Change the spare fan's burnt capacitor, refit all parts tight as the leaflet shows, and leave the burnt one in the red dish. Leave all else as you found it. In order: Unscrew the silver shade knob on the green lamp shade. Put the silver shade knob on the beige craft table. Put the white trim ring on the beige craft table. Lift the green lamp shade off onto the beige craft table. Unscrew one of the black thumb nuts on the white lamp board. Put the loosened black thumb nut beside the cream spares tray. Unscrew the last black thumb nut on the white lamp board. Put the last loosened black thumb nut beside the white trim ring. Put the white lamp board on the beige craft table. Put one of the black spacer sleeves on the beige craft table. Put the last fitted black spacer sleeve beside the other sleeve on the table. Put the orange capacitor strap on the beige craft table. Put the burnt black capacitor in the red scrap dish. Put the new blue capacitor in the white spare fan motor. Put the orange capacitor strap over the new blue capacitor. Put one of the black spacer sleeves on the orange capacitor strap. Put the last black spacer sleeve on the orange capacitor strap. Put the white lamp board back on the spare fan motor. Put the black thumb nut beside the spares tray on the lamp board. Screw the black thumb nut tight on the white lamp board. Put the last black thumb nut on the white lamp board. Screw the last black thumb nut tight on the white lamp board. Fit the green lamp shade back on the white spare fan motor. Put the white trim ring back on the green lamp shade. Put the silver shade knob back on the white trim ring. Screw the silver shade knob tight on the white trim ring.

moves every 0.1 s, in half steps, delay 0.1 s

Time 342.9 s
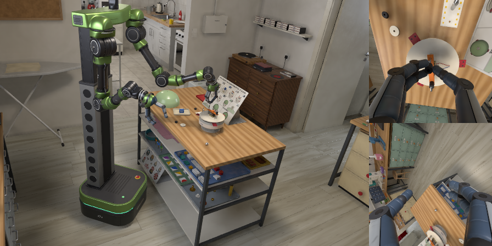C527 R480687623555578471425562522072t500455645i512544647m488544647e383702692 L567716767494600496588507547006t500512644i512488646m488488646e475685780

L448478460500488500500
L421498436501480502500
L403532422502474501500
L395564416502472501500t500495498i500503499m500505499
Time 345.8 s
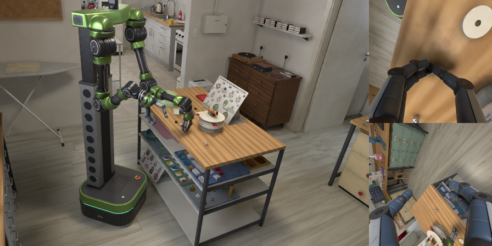C527 R480687622555578471425562522072t500455645i512544647m488544647e383702692 L526762732493600493563510577006t500511644i512488646m488488647e448696773

hold
hold
hold
Lt500497499i500502499m500504498
Lt500499500i500501500m500501500
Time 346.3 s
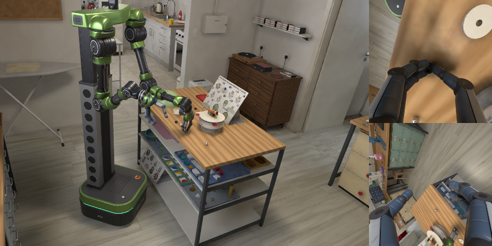C527 R480687622555578471425562522072t500455645i512544647m488544647e383702692 L526763732493600493563509577006t500511644i512488646m488488647e448696773

Lt500501500i500499500m500499500
Lt500502500i500498500m500498500
Lt500503500i500496500m500497500
Lt500504500i500495500m500495500
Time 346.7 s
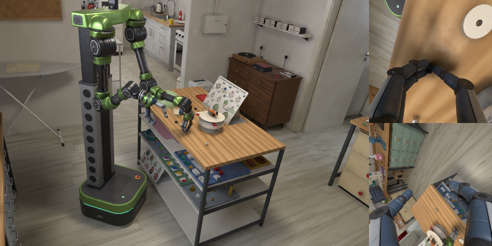C527 R480687622555578471425562522072t500455645i512544647m488544647e383702692 L526763732493600493563509577009t500513645i512487646m488486647e448696773

Lt500509501i500491501m500491500
Li500493501
Lm500495500
Lt500503500
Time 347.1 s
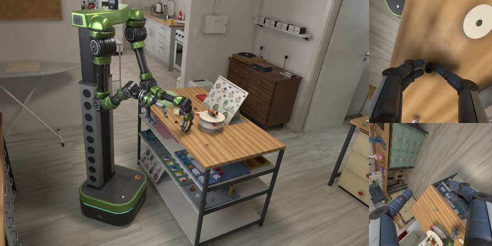C527 R480687622555578471425562522072t500455645i512544647m488544647e383702692 L526763732493600493563509577025t500521645i512479646m488478647e448696773

hold
L498490501i500499500
L498478501
L498456501
L503434503
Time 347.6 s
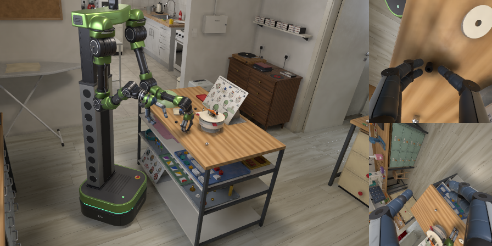C527 R480687622555578471425562522072t500455645i512544647m488544647e383702692 L526762732493600493563509577028t500523645i512478647m488477647e448696773

L523406510
L548386517
L573374525
L588370529
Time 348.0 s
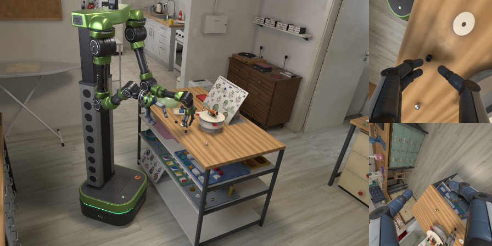C527 R480687622556578471425562522072t500455645i512544647m488544647e383702692 L529750733494600493563509577028t500523645i512478647m488477647e450696773

L604378535
L615388538
L623396543501500498500
L628404545
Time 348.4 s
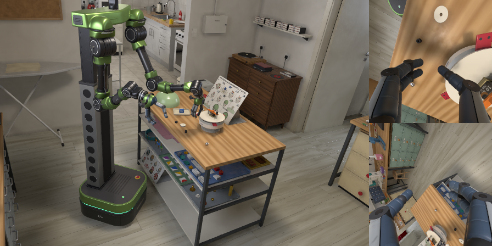C527 R480687622555578471425562522072t500455645i512544647m488544647e383702692 L544730738493600493563510577028t500523645i512478647m488477647e462690770

L634414546
L634428546
L611456539
L582486530
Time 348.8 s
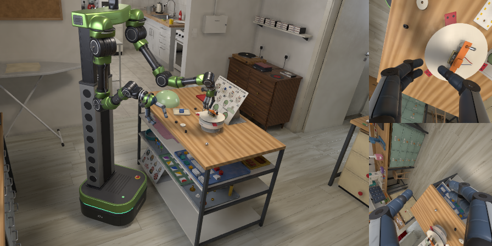C527 R480687622555578471425562522072t500455645i512544647m488544647e383702692 L565717744494600493563509577028t500523645i512478647m488477647e479678768

L557508522
L541516516
L532516512
L523512509
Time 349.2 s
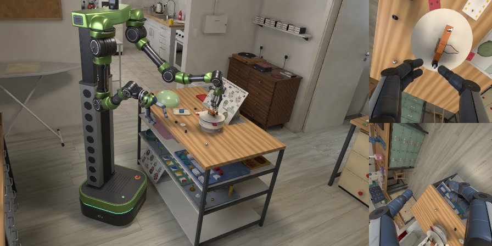C527 R480687623555578471425562522072t500455645i512544647m488544647e383702692 L577716749494600494563509577028t500523645i512478647m488477647e488669768

L516508506501500498500
hold
hold
hold
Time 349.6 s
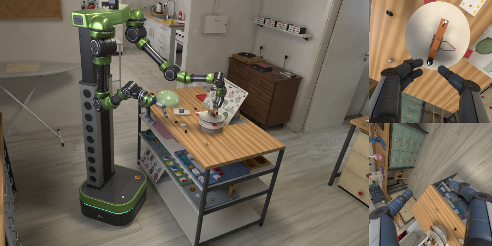C527 R480687623555578471425562522072t500455645i512544647m488544647e383702692 L581718750494600494563508577028t500523645i512478647m488477647e491667768

hold
L498518499
L497536497499498498500
L497546497
L497544497
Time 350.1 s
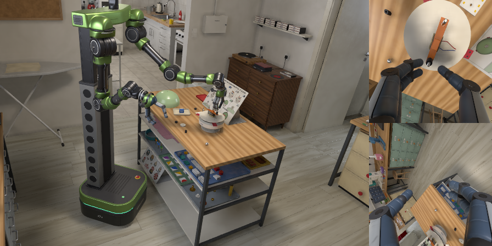C527 R480687623555578471425562522072t500455645i512544647m488544647e383702692 L581720749495600494563508577028t500523645i512478647m488477647e490667768

L498534499
L498524501
L496516501
hold
